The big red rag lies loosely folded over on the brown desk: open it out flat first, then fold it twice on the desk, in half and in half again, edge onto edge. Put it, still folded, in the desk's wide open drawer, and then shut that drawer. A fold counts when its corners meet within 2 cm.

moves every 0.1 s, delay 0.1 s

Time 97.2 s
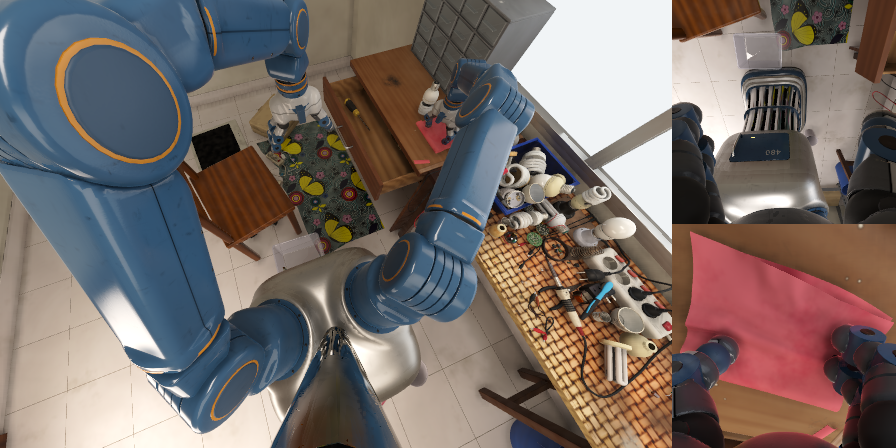C568 R599668407506600503563499423068t500454616i515544617m485544617e576585336 L481611350500600500593500536115t500572616i515429617m485429617e461531279

R491504495499482500500
R490504495499482500500m499501500
R490505495499482500500
R490505495499482500500
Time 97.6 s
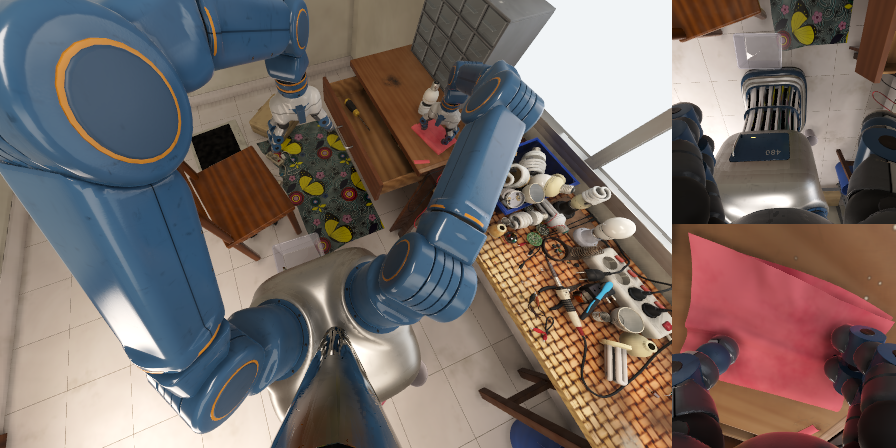C568 R595668405505600505579499439068t500454616i515544617m486545617e577581334 L481611350500600500593500536115t500572616i515429617m485429617e461531280

R490505495499482500500
R490505495499482500500
R491505495499482500500m499499501
R491505495499482499500
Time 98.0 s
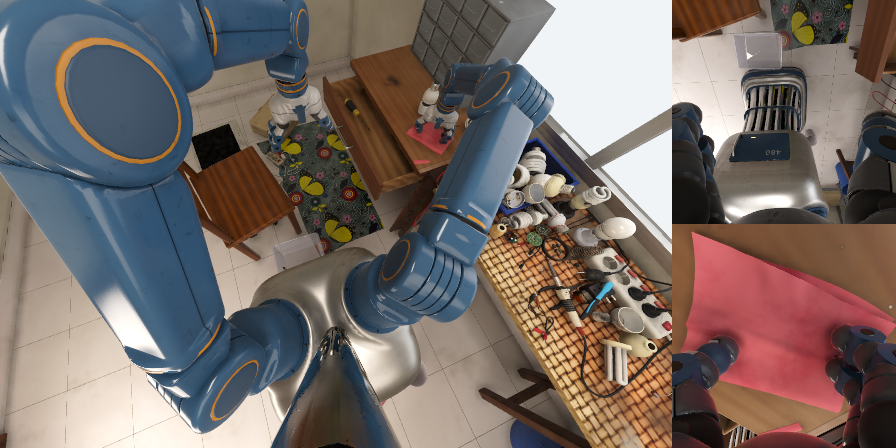C568 R592668404504600506593499462068t500454616i515544617m485546617e578578333 L481611350500600500593500536115t500572616i515429617m485429617e461531280

R490506495499482499500
R490506496499482500500m500498500
R491505496499482500500
R490506495499482500500t500498500
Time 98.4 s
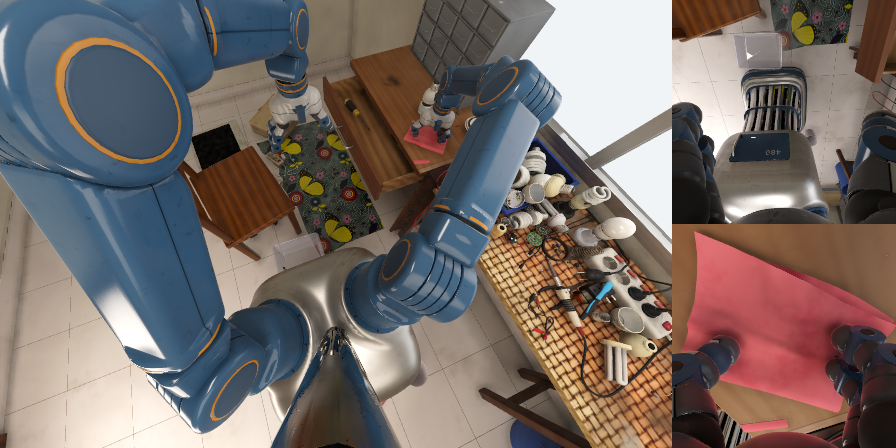C568 R588668402503600507599498487068t500455616i515544617m484546618e579576332 L481611350500600500593500536115t500572616i515429617m485429617e461531280

R490505495499482500500m500498500
R491505495499482500500
R491505497500482500500
R491505497500482500500m501498500
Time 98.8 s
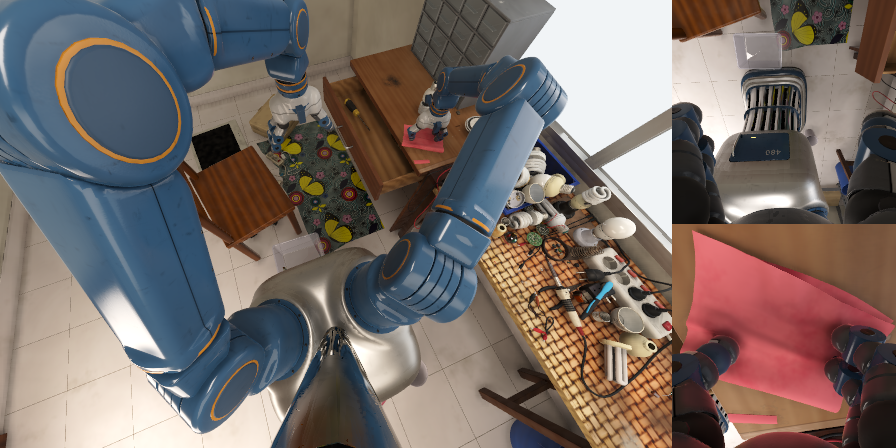C568 R584668401501600507599498514068t500454616i515544617m484545617e580574331 L481611350500600500593500536115t500572616i515429617m485429617e461531280

R491505496499482500500
R491504496499482500500
R491504497500482500500t500498501
R492505497500482500500
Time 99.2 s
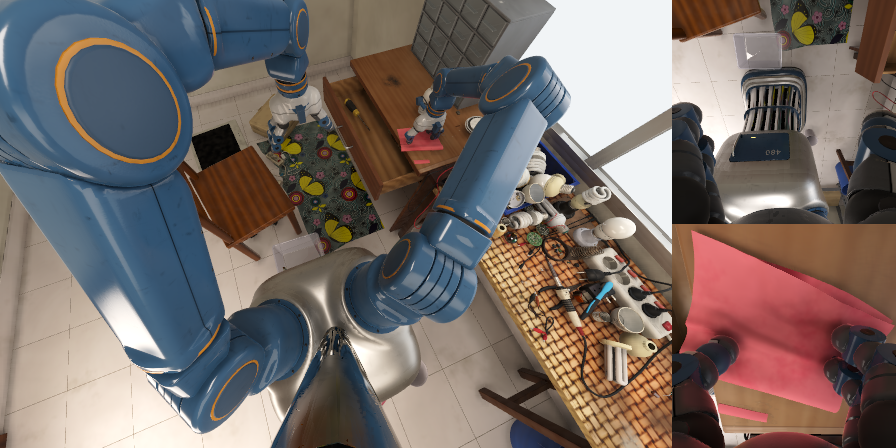C568 R581668400499600507592498539068t500454616i515544617m484544617e580573330 L481611350500600500593500536115t500572616i515429617m485429617e461531280

R491505497500482500500m501499501
R492505497499483500500
R495505497499489499500
Rm502500500
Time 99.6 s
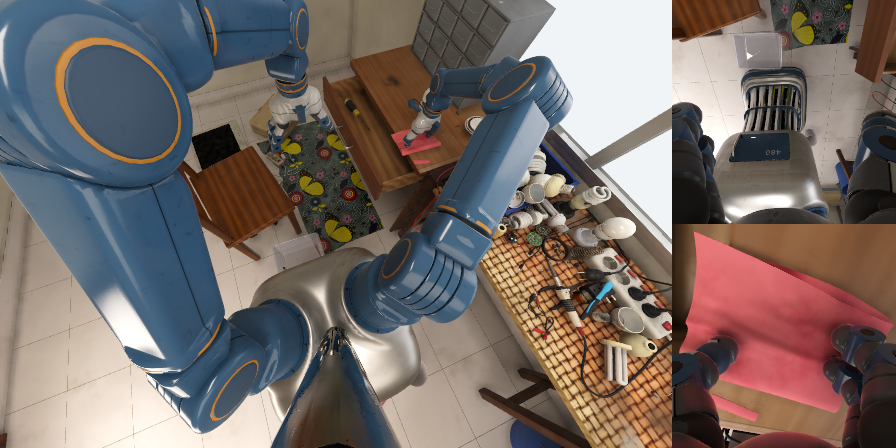C568 R578668399497600506579499561068t500454616i515544617m484544617e581573330 L481611350500600500593500536115t500572616i515429617m485429617e461531280

R499505498500499500500t500499500
hold
hold
R500495500t500502500i500497500m500497500
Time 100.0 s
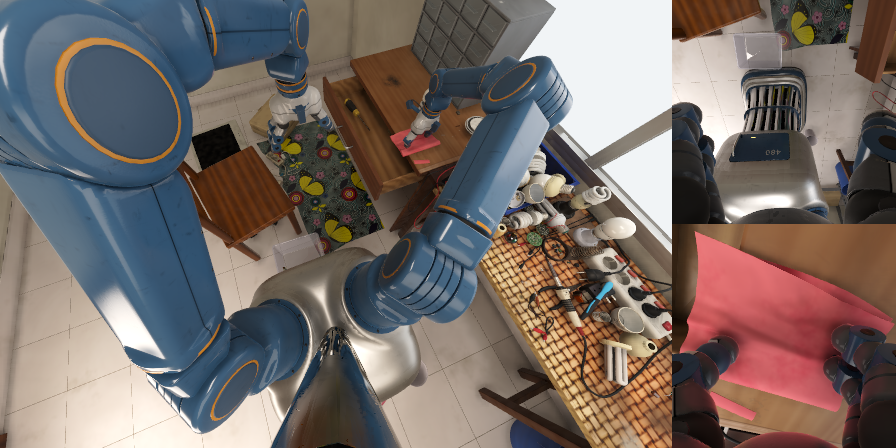C568 R577668399497600506577498564068t500454616i515544617m485544617e581573330 L481611350500600500593500536115t500572616i515429617m485429617e461531280

R500490499t500501500i500499500m500499500
R500485499t500505500i500496500m499496500
R499483498t500508499i500494499m499494499
R497481498501502496500t500502500i500498500m499498500
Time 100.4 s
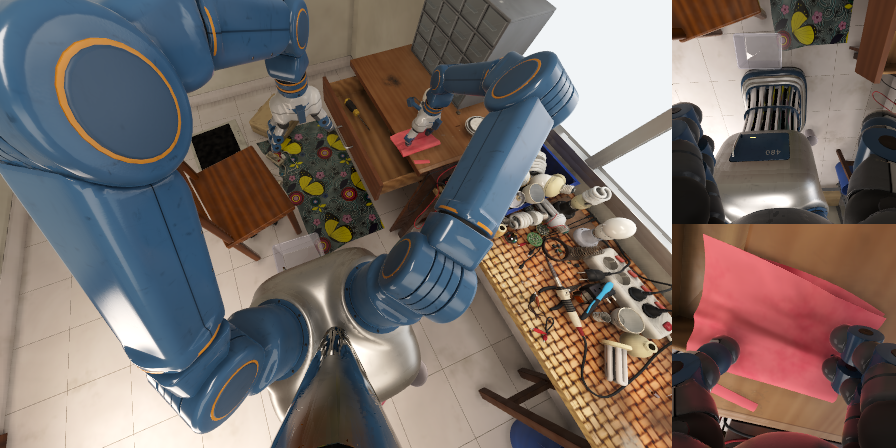C569 R577664399497600506577498564065t500455616i515543617m485542617e580570329 L481611349500600500593500536115t500572616i515429617m485429617e461531279

R495480498501504492500t500502500i500498500m500498500
R490477497501507489500t500499500i500500501m500501500
R489476496501509487500
R493484497500506491500
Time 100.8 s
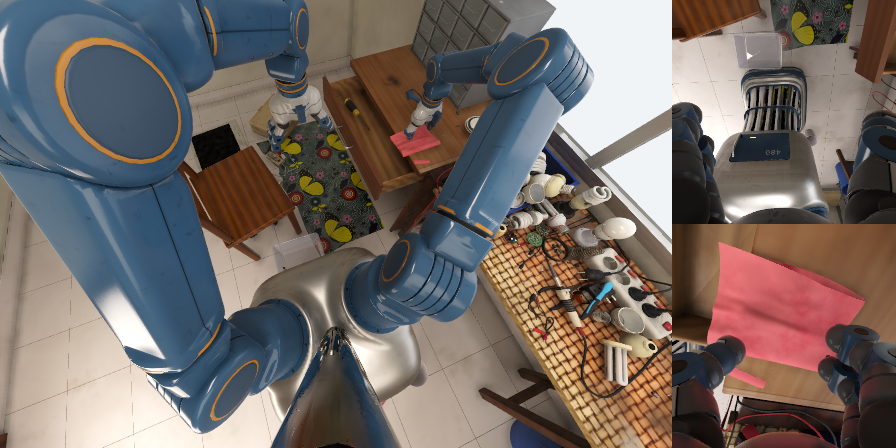C569 R575655398508599507580489559058t500459616i515540617m485539617e575561328 L481611350500600500593500536115t500572616i515429617m485429617e461531279

hold
R501500500500500500500
hold
Ri500500499
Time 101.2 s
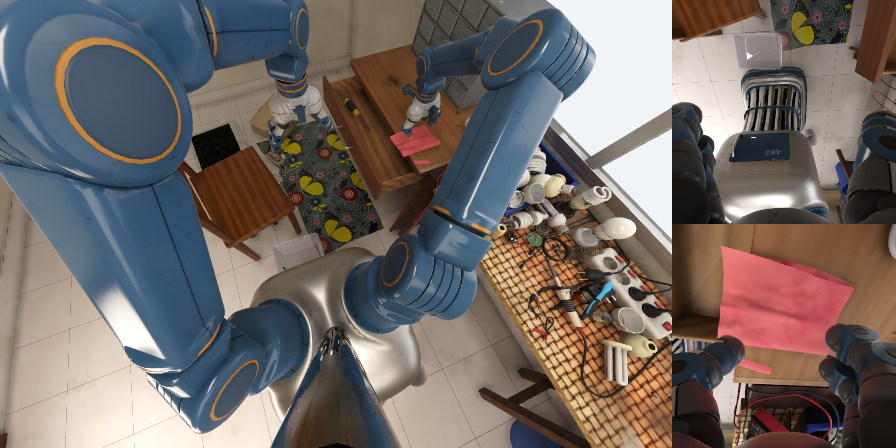C569 R573651397516598507582483555059t500458616i515540618m485540617e571558328 L481611349500600500593500536115t500572616i515429617m485429617e461531279

hold
hold
R493503496503502494500t500505500i500494500m500495500
R484506493507505487500t500511500i500488500m500489500
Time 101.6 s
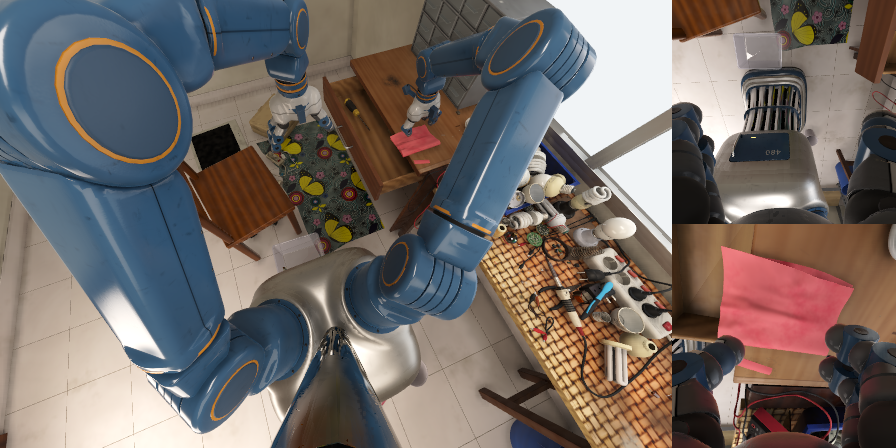C569 R573651397516598507582483555059t500458616i515540617m485540617e571557328 L481611349500600500593500536115t500572616i515429617m485429617e461530279

R477508491510506482500t500512500m500488500e466488506
R474511489512507479500t500501500i500499500m500499500e457493509
R473512488513508477500t500504499i500497499m500497499e448500513
R472512488514508476500t500504500i500496500m500496500e444510516
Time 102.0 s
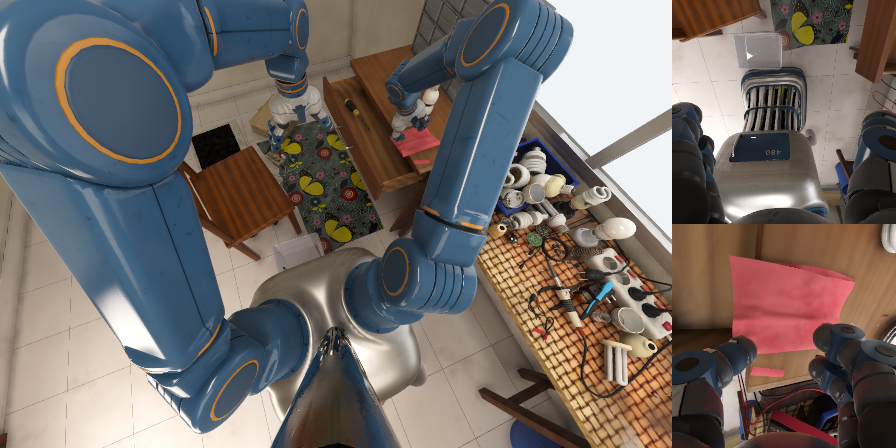C568 R564655393541590517579456543041t500468616i515531617m485531617e557553330 L481611350500600500593500536115t500572616i515429617m485429617e461531279

R477514491514506476500t500503500i500498500m500498500
R484518494512504476500t500504499i500497499m500496499
R490521496511502475500t500502500i500498500m500497500
R494523497511500474500t500502500m500498500
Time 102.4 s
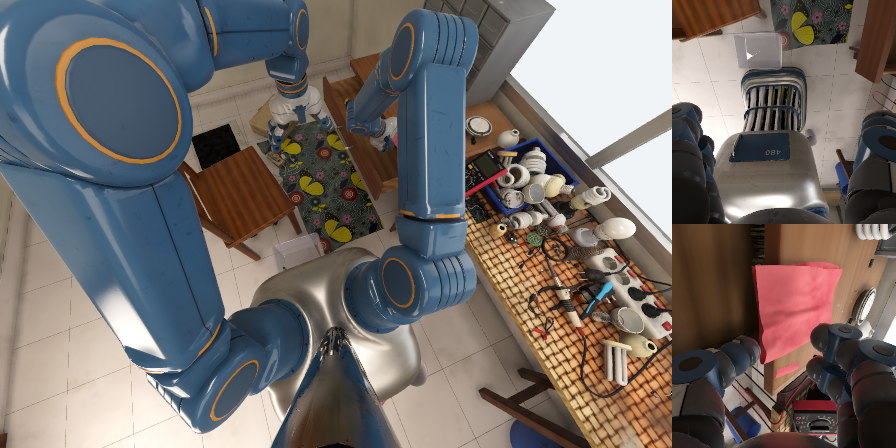C568 R554662389571565527560424525036t500471616i515528617m485529617e534561337 L481611350500600500593500536115t500572616i515429617m485429617e461531279

R499519499509500479500t500500501
R505513502506500486500t500501500
R511507503503500493500t500504498i500497499m500497499
R514504504t500499500i500500501m500499500
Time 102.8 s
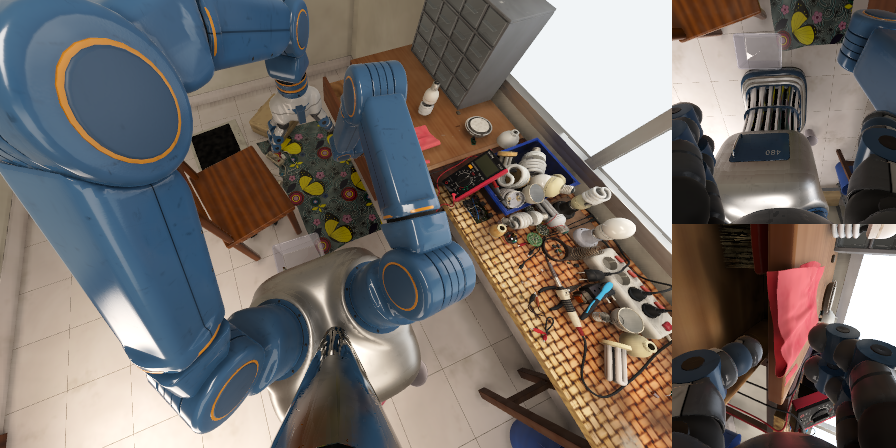C569 R554670389587536534534407513033t500472616i515527617m485528617e519580341 L481611349500600500593500536115t500572616i515429617m485429617e461531279

R515502505t500499501
R513501504t500498501i500501500
R507500503
hold
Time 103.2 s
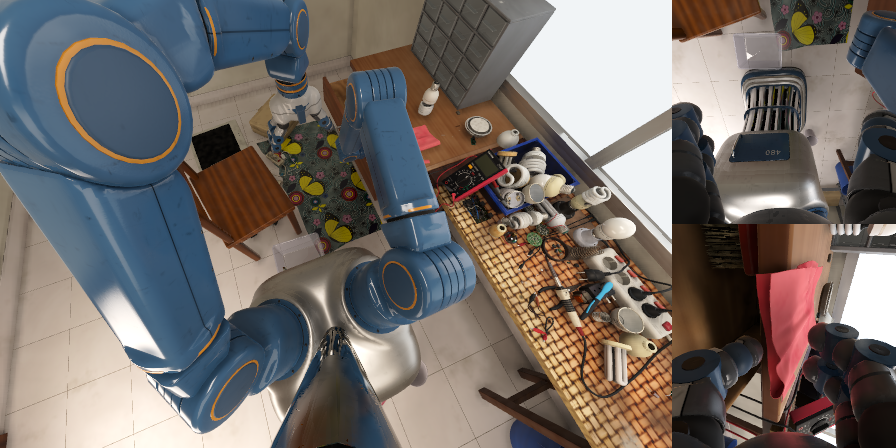C569 R560672391588534534532406513032t500472616i515527618m485527617e521582342 L481611350500600500593500536115t500572616i515429617m485429617e461531279

hold
hold
Rt500505500i500496500m500496500
hold
Rt500505500i500496500
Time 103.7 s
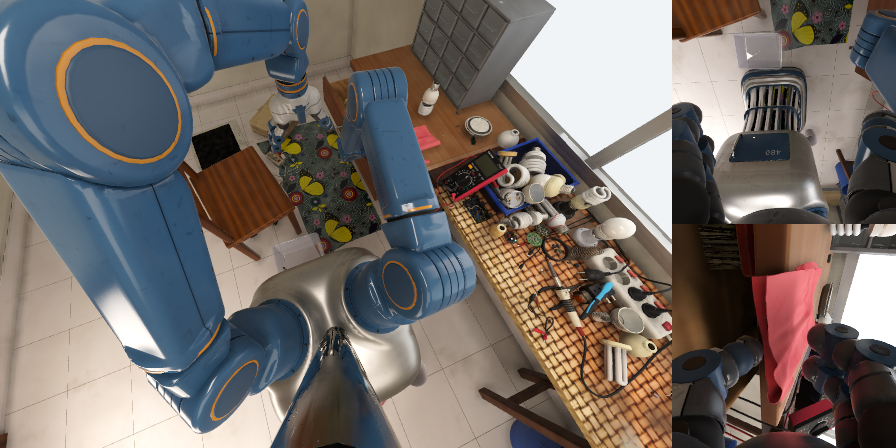C569 R560672392587534534532406513029t500474616i515525617m485525617e521582342 L481611350500600500593500536115t500572616i515429617m485429617e461531279

Rt500505500i500496500m500496500
Rt500505500i500496500m500496500
Rt500505500i500496500m500496500
Rt500505500i500495500m500496500
